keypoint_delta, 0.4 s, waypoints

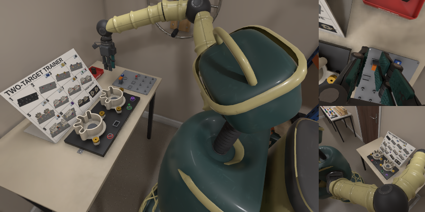R -258 595 922, -1 100 0, 32 0 95, 24. Base. Camera 737, 7 70 71, 100 -9 0

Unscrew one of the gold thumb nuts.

R562484444502499498502499498 B500500500
